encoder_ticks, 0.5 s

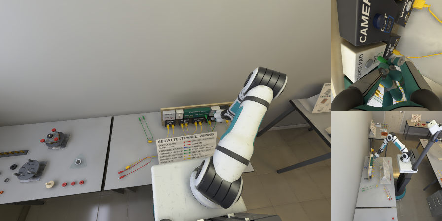R joints 40 56 106 -73 -19 -107, 552 -313 977, 50 -1 -87, -69 61 -40, 20, tips 0 33 86, 9 3 144, -5 -11 125, 0 9 143, 18 6 101. Torso joints 937. Base. Camera 18 173 1875, 59 -9 -80, -14 -99 0
2507,2686,3250,1215,1829,836,20,0,33,86,9,3,144,-5,-11,125,0,9,143,18,6,101,937,0,0,2048

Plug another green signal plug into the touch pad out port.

2511,2653,3268,1185,1829,864,24,0,28,100,-7,4,132,-15,-20,106,6,-5,132,21,7,91,938,0,0,2048
